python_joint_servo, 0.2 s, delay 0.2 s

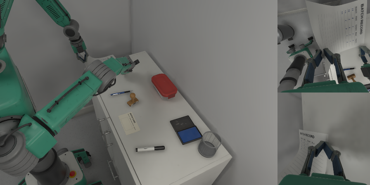R joints 97 -21 27 45 17 -26 23, 634 175 844, 21 62 -75, -24 -71 -66, 0. L joints 146 11 6 123 -36 -20 -66, 443 289 933, 12 -2 -99, 98 -14 12, 3. Torso joints 311. Base. Camera 161 -704 1709, 38 56 -73, 83 -56 1
right.servo_j([1.697, -0.360, 0.479, 0.794, 0.294, -0.460, 0.398])
right.gripper.move(0.000)
left.servo_j([2.542, 0.189, 0.113, 2.142, -0.625, -0.342, -1.157])
left.gripper.move(0.003)
torso.move(0.311)
base.move(0.000, 0.000, 0.000)

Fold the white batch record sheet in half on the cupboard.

right.servo_j([1.717, -0.342, 0.494, 0.844, 0.296, -0.435, 0.385])
left.servo_j([2.560, 0.173, 0.089, 2.187, -0.637, -0.274, -1.144])
left.gripper.move(0.000)
